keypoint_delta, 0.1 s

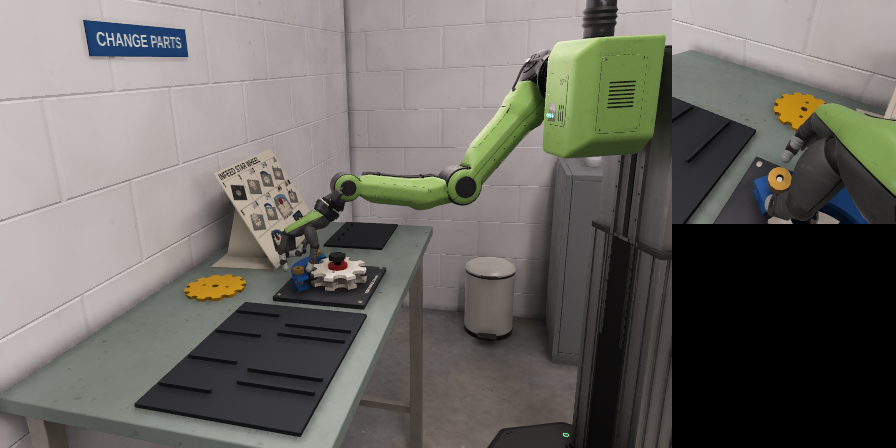R -113 443 1146, -9 91 -40, -98 0 22, 25, tips 14 18 125, 15 74 126, 6 43 72, -10 40 64. Base. Camera 512, -1 29 96, 100 5 0

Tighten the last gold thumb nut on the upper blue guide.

R500500500496499501504499499t500500500i500500500m500500501r500500502 B500500500
